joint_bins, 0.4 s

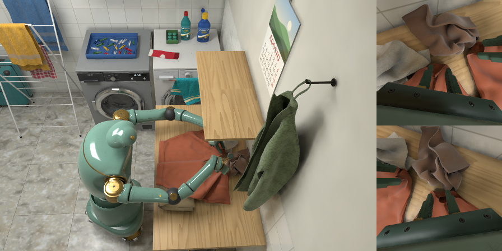R joints 102 11 -64 54 95 -89 28, 763 -59 904, 41 31 -86, 60 -80 0, 30. L joints 103 14 -67 56 98 -88 27, 763 76 904, 41 -31 -86, -60 -80 0, 30. Torso joints 157. Base. Camera 436 -893 2450, 6 60 -80, 100 -6 3

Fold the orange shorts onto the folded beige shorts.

131 153 131 176 138 112 160 93 129 158 134 174 141 115 145 94 128 128 128 128
